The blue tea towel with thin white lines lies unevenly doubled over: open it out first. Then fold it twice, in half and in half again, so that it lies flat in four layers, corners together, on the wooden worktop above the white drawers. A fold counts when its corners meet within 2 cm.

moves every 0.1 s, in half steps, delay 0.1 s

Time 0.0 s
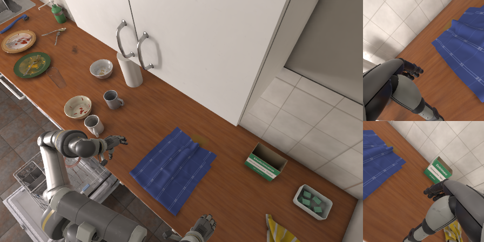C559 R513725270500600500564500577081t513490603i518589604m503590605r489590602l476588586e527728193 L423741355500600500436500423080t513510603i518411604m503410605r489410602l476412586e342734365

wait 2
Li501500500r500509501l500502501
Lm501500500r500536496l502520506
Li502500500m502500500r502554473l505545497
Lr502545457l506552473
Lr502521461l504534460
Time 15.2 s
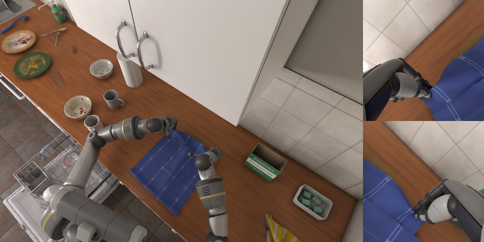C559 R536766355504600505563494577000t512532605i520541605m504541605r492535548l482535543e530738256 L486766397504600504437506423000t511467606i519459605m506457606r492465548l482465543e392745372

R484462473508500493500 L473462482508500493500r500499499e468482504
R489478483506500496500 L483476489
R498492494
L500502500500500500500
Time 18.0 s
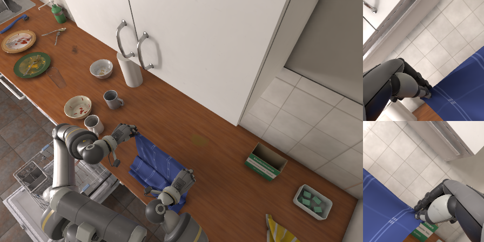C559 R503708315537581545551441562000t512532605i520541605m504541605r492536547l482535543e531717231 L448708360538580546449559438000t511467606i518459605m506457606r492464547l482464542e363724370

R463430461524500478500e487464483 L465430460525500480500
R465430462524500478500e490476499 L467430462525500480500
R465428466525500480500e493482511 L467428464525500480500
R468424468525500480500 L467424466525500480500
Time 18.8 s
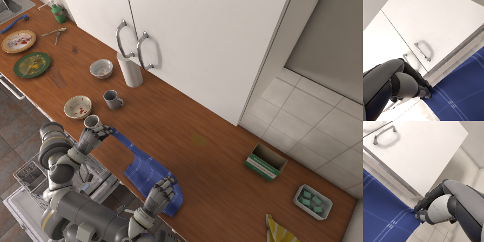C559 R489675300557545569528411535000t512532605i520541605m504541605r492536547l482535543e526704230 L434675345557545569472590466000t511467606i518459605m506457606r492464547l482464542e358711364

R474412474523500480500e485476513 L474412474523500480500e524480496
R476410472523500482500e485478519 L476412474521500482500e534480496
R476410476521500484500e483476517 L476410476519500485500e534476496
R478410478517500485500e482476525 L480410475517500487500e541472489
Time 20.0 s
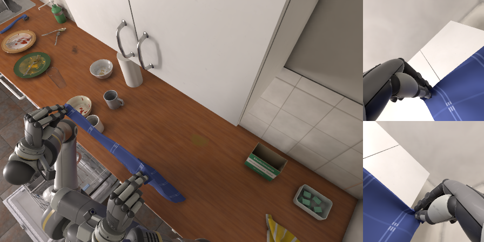C559 R477620286563503577502400503000t512532605i520541605m504541605r492536547l482535543e512689248 L421620331563503577498600498000t511467606i518459605m506457606r492464547l482464542e381694356

Le504500500
hold
R502500502
hold
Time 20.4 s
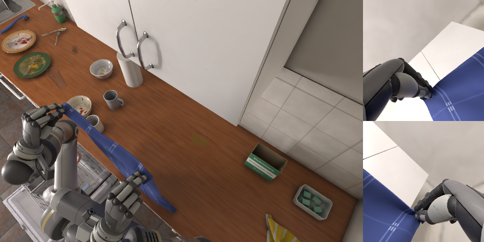C559 R476618286563502577501400501000t512532605i520541605m504541605r492536547l482535543e512689249 L421619331563502577499600499000t511467606i518459605m506457606r492464547l482464542e383693356

L498498498
hold
hold
hold
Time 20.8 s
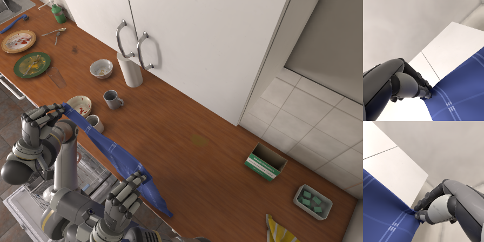C559 R476618286563501577501400501000t512532605i520541605m504541605r492536547l482535543e512689249 L421618331564502577499600499000t511467606i518459605m506457606r492464547l482464542e382693356

hold
hold
hold
hold
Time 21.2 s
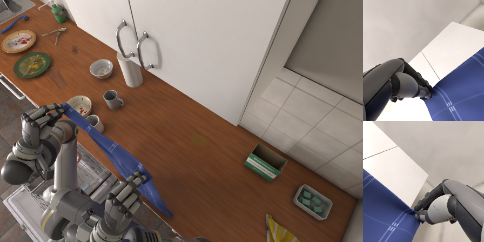C559 R476618286563501577501400501000t512532605i520541605m504541605r492536547l482535543e512689249 L421618331564502577499600499000t511467606i518459605m506457606r492464547l482464542e382693356

hold
hold
hold
hold
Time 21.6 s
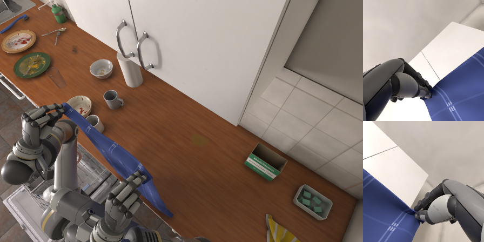C559 R476618286563501577501400501000t512532605i520541605m504541605r492536547l482535543e512689249 L421618331564502577499600499000t511467606i518459605m506457606r492464547l482464542e383693356

hold
hold
hold
hold
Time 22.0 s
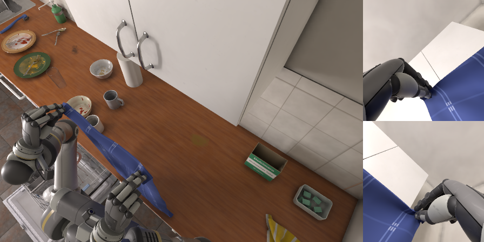C559 R476618286563501577501400501000t512532605i520541605m504541605r492536547l482535543e512689249 L421618331564502577499600499000t511467606i518459605m506457606r492464547l482464542e383693356

hold
hold
hold
hold
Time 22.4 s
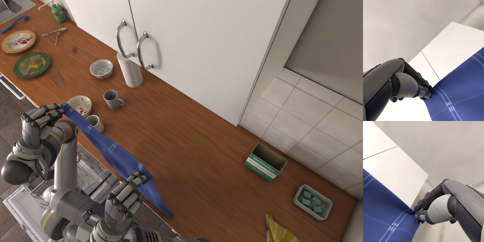C559 R476618286563501577501400501000t512532605i520541605m504541605r492536547l482535543e512689249 L421618331564502577499600499000t511467606i518459605m506457606r492464547l482464542e383693356

hold
hold
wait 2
R498494494498496502500 L496494496500506500500
R493484486498490502500e491494509 L489484491498512502500
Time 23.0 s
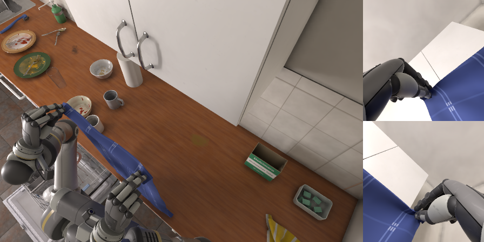C559 R476618286563502578501400501000t512532605i520541605m504541605r492536547l482535543e512689249 L421618331564502577499600499000t511467606i518459605m506457606r492464547l482464542e383693356

R486474479498482502500e486494523 L483474483498518502500
R484466475496476502500e476490532 L478468480498522502500
R484464473496476502500e469486538 L478464480496524504500e511480481
R484468475496478502500e459486549 L480466479496524504500e534478477
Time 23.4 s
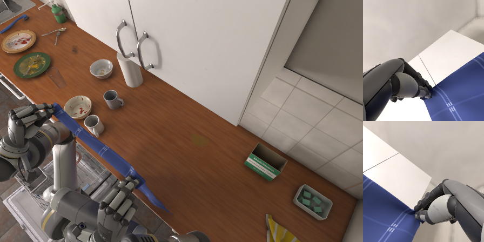C559 R473613282553505585503400504000t512532605i520541605m504541605r492536547l482535543e508687253 L418613327573504568497600498000t511467606i518459605m506457606r492464547l482464542e383690354

R487474481498482500500e459488547 L485474483498518502500e546482477
R493484488498488500500e467492539 L491484491500512500500e541490481
R500494496e480496522 L498492498500506500500e525496490
hold
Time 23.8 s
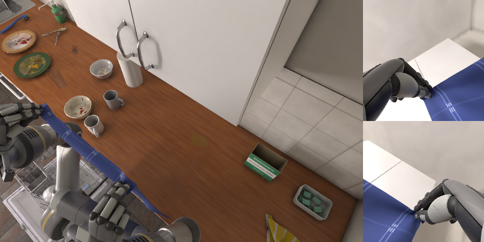C559 R470607278540507591503400507000t512532605i520541605m504541605r492536547l482535543e500685262 L415607323582507557494600496000t511467606i518460605m506457606r492464547l482464542e391686349

hold
hold
hold
hold
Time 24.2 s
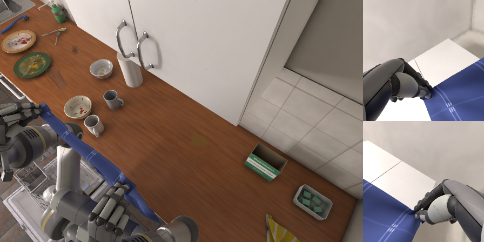C559 R470607278540507591503400507000t512532605i520541605m504541605r492536547l482535543e499684263 L415607323582507557494600496000t511467606i518460605m506457606r492464547l482464542e392686348

hold
hold
hold
hold
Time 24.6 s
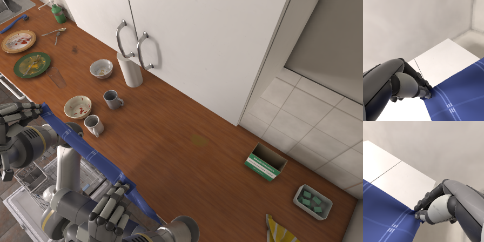C559 R470607278540507591503400507000t512532605i520541605m504541605r492536547l482535543e499684263 L415607323582507557494600496000t511467606i518460605m506457606r492464547l482464542e392686348

hold
hold
hold
hold
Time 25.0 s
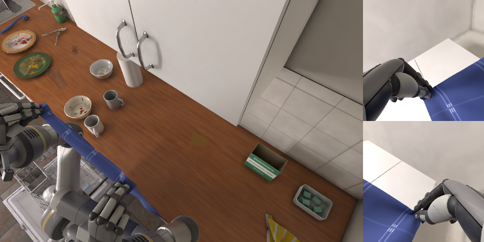C559 R470607278540507591503400507000t512532605i520541605m504541605r492536547l482535543e499684263 L415607323582507557494600496000t511467606i518460605m506457606r492464547l482464542e392686348

hold
hold
hold
hold
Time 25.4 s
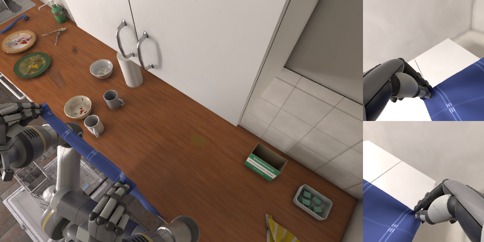C559 R470607278540507591503400507000t512532605i520541605m504541605r492536547l482535543e499684263 L415607323582507557494600496000t511467606i518460605m506457606r492464547l482464542e392686348

hold
hold
hold
hold
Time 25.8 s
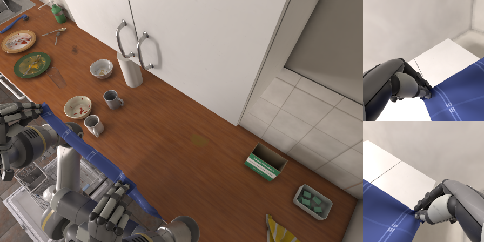C559 R470607278540507591503400507000t512532605i520541605m504541605r492536547l482535543e499684263 L415607323582507557494600496000t511467606i518460605m506457606r492464547l482464542e392686348

hold
hold
hold
hold
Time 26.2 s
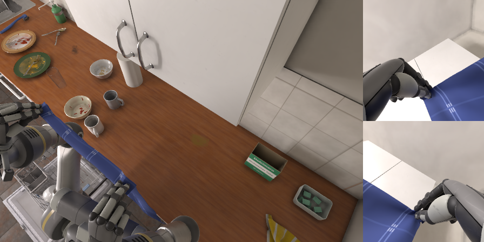C559 R470607278540507591503400507000t512532605i520541605m504541605r492536547l482535543e499684263 L415607323582507557494600496000t511467606i518460605m506457606r492464547l482464542e392686348

hold
hold
hold
hold
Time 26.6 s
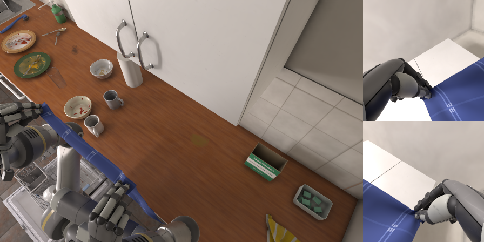C559 R470607278540507591503400507000t512532605i520541605m504541605r492536547l482535543e499684263 L415607323582507557494600496000t511467606i518460605m506457606r492464547l482464542e392686348

hold
hold
hold
hold
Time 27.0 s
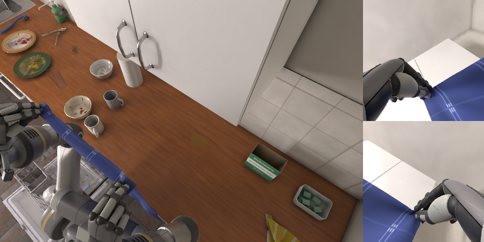C559 R470607278540507591503400507000t512532605i520541605m504541605r492536547l482535543e499684263 L415607323582507557494600496000t511467606i518460605m506457606r492464547l482464542e392686348

hold
hold
hold
hold
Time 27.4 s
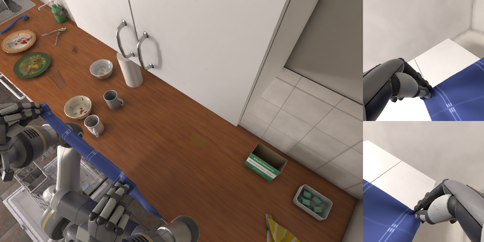C559 R470607278540507591503400507000t512532605i520541605m504541605r492536547l482535543e499684263 L415607323582507557494600496000t511467606i518460605m506457606r492464547l482464542e392686348

hold
hold
hold
R502516502500496500500e516510495 L500516502500502500500
R506534506500492500500e535524489 L505534508498506502500
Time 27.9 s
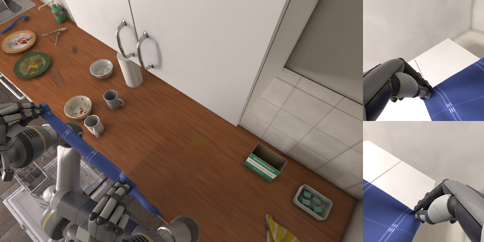C559 R470607278540507591503400507000t512532605i520541605m504541605r492536547l482535543e499684263 L415607323582507557494600496000t511467606i518460605m506457606r492464547l482464542e392686348

R519550519496492502500e551538484 L516552521496508504500
R529560534492490503500e559548480 L527560534495510508500
R542552551484490505500e551546482 L542552551491508515500
R553538562477492508500e533536492 L553538562487506521500
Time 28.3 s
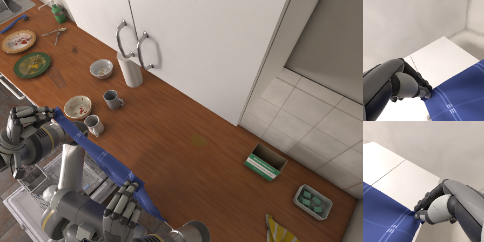C559 R472616281536509593503400508000t512532605i520541605m504541605r492536547l482535543e509692260 L417616326584510553492600495000t511467606i518460605m506457606r492464547l482464542e394694355

R555538564473496510500e527528488 L553538566486504525500
R553546564473500510500e523530490 L551546564486500525500
R551552560475502508500 L551552560488498523500
R549556561475502508500 L548556559488498523500
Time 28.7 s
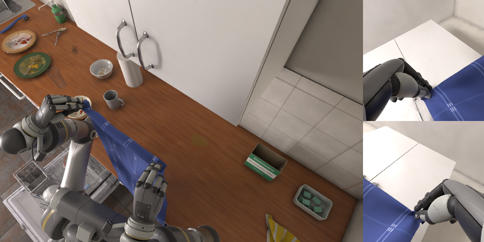C559 R485628296530530590510405528000t512532605i520541605m504541605r492536547l482535543e516700258 L429628341583530547474595485000t511467606i518460605m506457606r492464547l482464542e397702359

R546558559475504508500 L546558559486496523500
R546558555477504508500e511534515 L546558557487496521500
R546558555479504510500 L548558555489496519500
R547558561478504508500e516530497 L548560557487494519500
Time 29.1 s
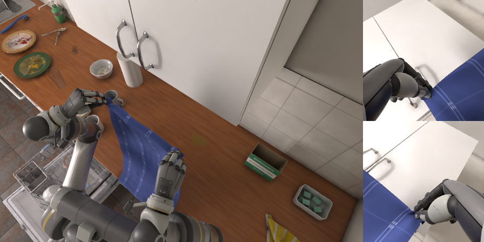C559 R495641309530548582516412546000t512532605i520541605m504541605r492536547l482535543e520708260 L440641354575548545459587475000t511467606i518459605m506457606r492464547l482464542e399711363

R549558561480506507500e519524485 L548560559487494519500
R546558557482508507500e514526495 L548558557489494517500
R546560557482508507500e507528510 L548558557489492517500
R544558559482508507500 L546558557489492515500
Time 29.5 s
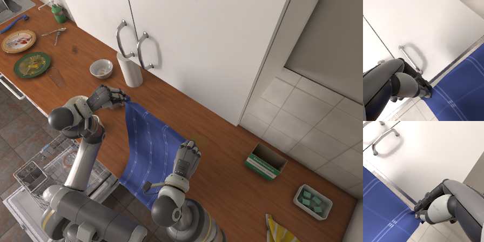C559 R506655322530562572524422557000t512532605i520541605m504541605r492536547l482535543e523714259 L450655367565562543448578465000t511467606i518459605m506457606r492464547l482464542e401720366

R542556553484508507500 L544556551491492513500
R540552549486508507500 L540552547491492513500
R529538536490506505500 L531538536493494509500
R518524523494504502500 L520524523496496504500
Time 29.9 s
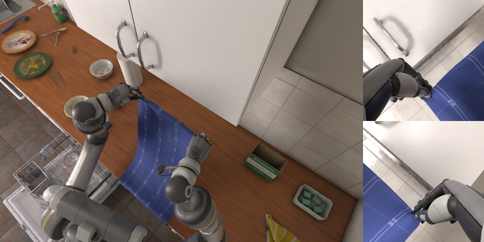C559 R515668333530572562532431565000t512533605i520541605m504541605r492536547l482535543e524720262 L460668379555572542443569456000t511467606i518459605m506457606r492464547l482464542e402726367

R509510509 L509512509
L502504502500498502500
hold
hold
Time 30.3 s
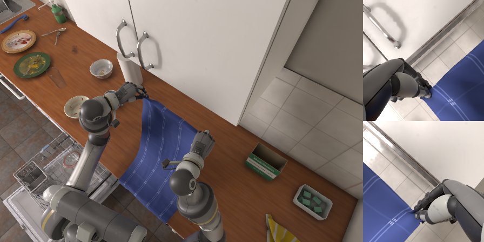C559 R518671337531574560534433566000t512533605i520541605m504541605r492536547l482535543e524721263 L463672382552574542442567453000t511467606i518459605m506457606r492464547l482464542e403728367

hold
hold
R500500500
hold
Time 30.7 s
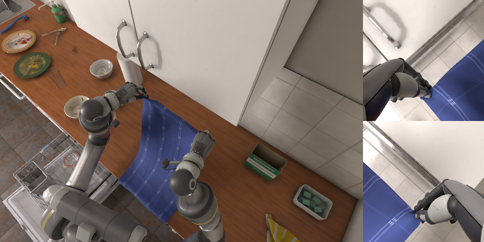C559 R518671336531574560534433566000t512533605i520541605m504541605r492536547l482535543e524721263 L462671382552575542442567453000t511467606i518459605m506457606r492464547l482464542e403728367

hold
hold
hold
hold
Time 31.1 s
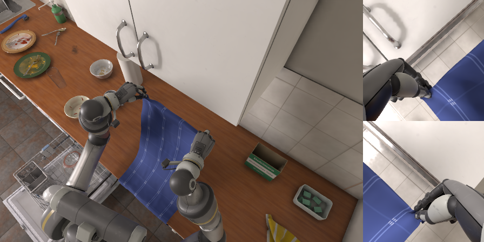C559 R518671336531574560534433566000t512533605i520541605m504541605r492536547l482535543e524721263 L462671382552574542442567453000t511467606i518459605m506457606r492464547l482464542e403728367

hold
hold
Le473490508
Le443480512
Le435474511
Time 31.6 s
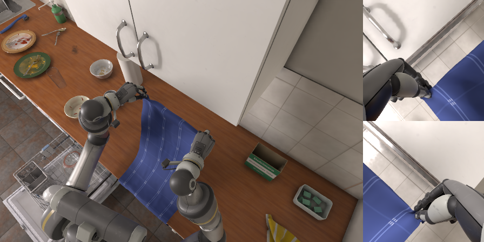C559 R518671336531574560534433566000t512533605i520541605m504541605r492536547l482535543e524721263 L463671382552574542442567454000t511467606i518459605m506457606r492464547l482464542e401727368

Le436470507
L500500500e438470503
Le440468498
Le441466494
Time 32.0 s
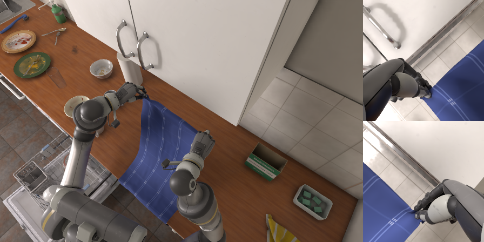C559 R518671337531574560534433566000t512533605i520541605m504541605r492536547l482535543e524721263 L463671382552575542442567454000t511467606i518459605m506457606r492464547l482464542e387721369

Le445464490
Le449466488
Le453466485
Le455466483
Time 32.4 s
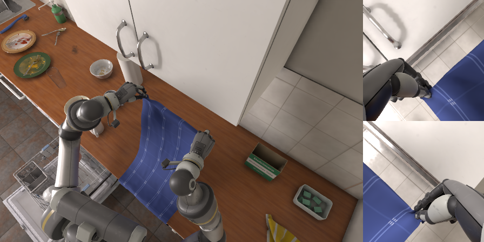C559 R518671336531574560534433566000t512533605i520541605m504541605r492536547l482535543e524721263 L463671382552574542442567454000t511467606i518459605m506457606r492464547l482464542e375713367

hold
L498498500
hold
hold
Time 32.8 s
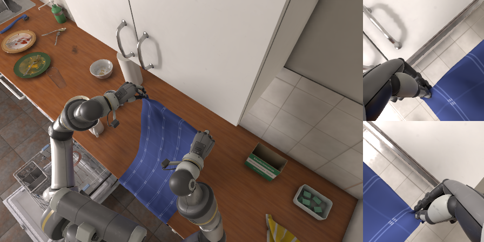C559 R518671336531574560534433566000t512533605i520541605m504541605r492536547l482535543e524721263 L462671381552574542442567454000t511467606i518459605m506457606r492464547l482464542e369708365

hold
hold
hold
Re503490488
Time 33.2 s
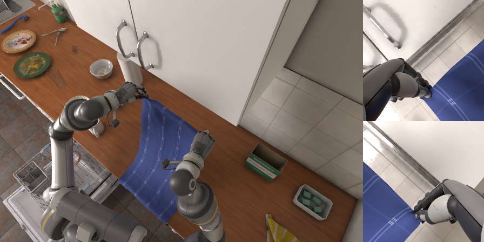C559 R518671336531574560534433566000t512533605i520541605m504541605r492536547l482535543e524721263 L462671382552574542442567454000t511467606i518459605m506457606r492464547l482464542e369708365

Re509476463
R500498498e510468449
Re506466451
Re503466454
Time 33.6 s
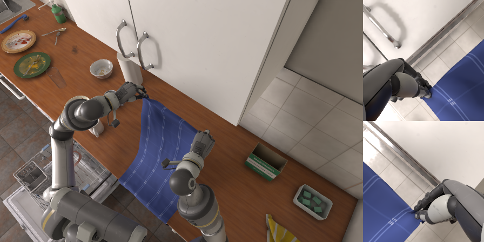C559 R518671337531574560534433566000t512533605i520541605m504541605r492536547l482535543e526717256 L463671382552575542442567454000t511467606i518459605m506457606r492464547l482464542e369708365

Re500466452 L500502502
Re497464456
Re498478470
hold
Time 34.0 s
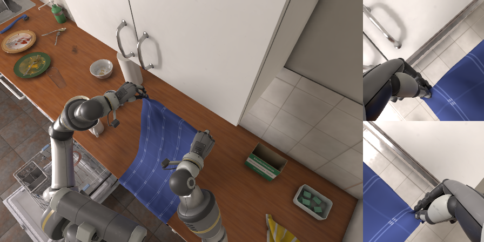C559 R518671336531574560534433566000t512533605i520541605m504541605r492536547l482535543e526709246 L462671382552574542442567454000t511467606i518459605m506457606r492464547l482464542e369709365

hold
hold
hold
hold
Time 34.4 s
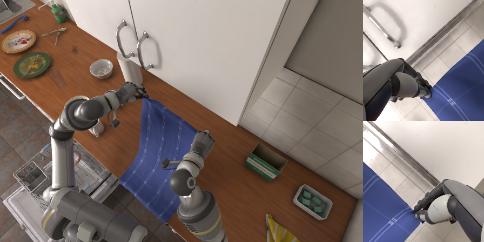C559 R518671337531574560534433566000t512533605i520541605m504541605r492536547l482535543e526708244 L463671382552575542442567454000t511467606i518459605m506457606r492464547l482464542e369709365

hold
R504510504498500500500 L504510504e509516507
R507530510498500502500e511526515 L509528507498500500500e542554527
R511550513498500502500e520550525 L511550511496500502500e571588541
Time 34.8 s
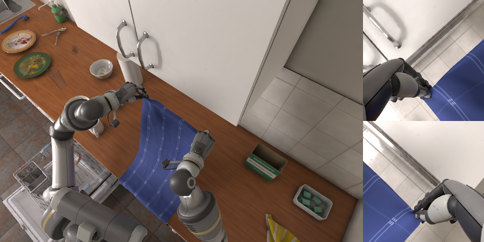C559 R518671337531574560534433566000t512533605i520541605m504541605r492536547l482535543e526709244 L463672382552574542442567454000t511467606i518459605m506457606r492464547l482464542e370710366

R511556511498500502500e522558526 L511560513e579598540
R498540498500500500500e517546519 L498540500e568582529
R487518483502500498500e513534511 L485518485504500498500e560562520
R489506485502500498500e509524511 L487508485e557544512
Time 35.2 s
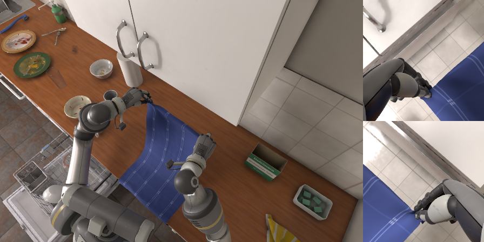C559 R520683339529576558535435567000t512533605i520541605m504541605r492536547l482535543e531720249 L465683385551576540441565452000t511467606i518459605m506457606r492464547l482464542e385730374

R496502494502500498500 L498502494502500500500e542524505
R496496496 L498494496e522502498
hold
hold
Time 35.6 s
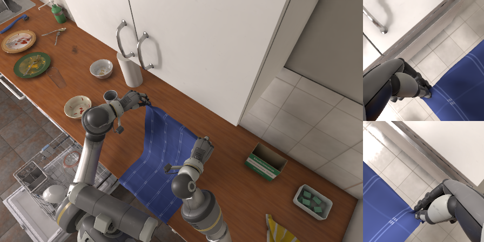C559 R518684337531574560534433566000t512533605i520541605m504541605r492536547l482535543e531723251 L463684382552574542442567454000t511467606i518459605m506457606r492464547l482464542e394735375

hold
hold
hold
hold
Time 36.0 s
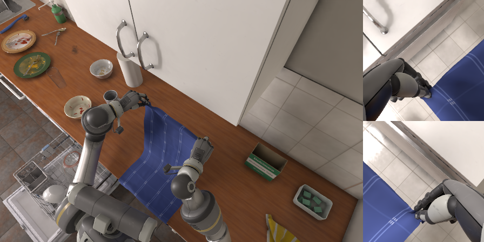C559 R518684337531574560534433566000t512533605i520541605m504541605r492536547l482535543e532723251 L463684382552575542442567454000t511467606i518459605m506457606r492464547l482464542e394736375

hold
hold
hold
hold
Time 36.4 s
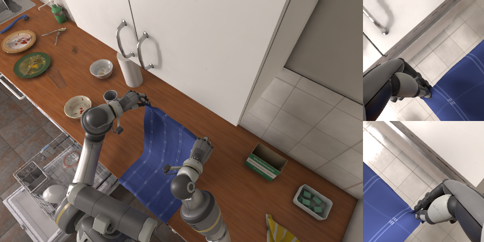C559 R518684337531574560534433566000t512533605i520541605m504541605r492536547l482535543e532723251 L463684382552575542442567454000t511467606i518459605m506457606r492464547l482464542e394736375

hold
hold
hold
hold
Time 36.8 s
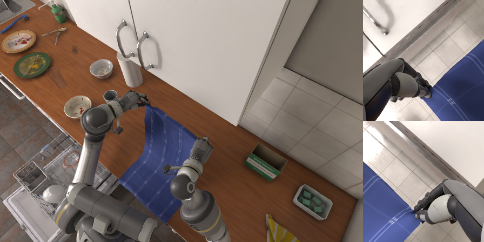C559 R518683336531574560534433566000t512533605i520541605m504541605r492536547l482535543e532723251 L463684382552574542442567454000t511467606i518459605m506457606r492464547l482464542e394736375

hold
hold
hold
hold
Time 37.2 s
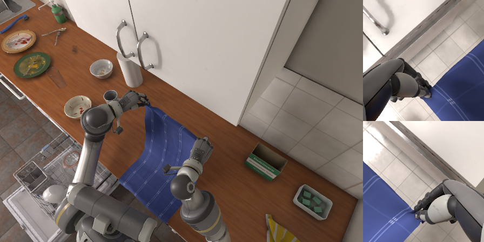C559 R518683336531574560534433566000t512533605i520541605m504541605r492536547l482535543e532723251 L462684382552574542442567454000t511467606i518459605m506457606r492464547l482464542e394736375

hold
hold
hold
hold
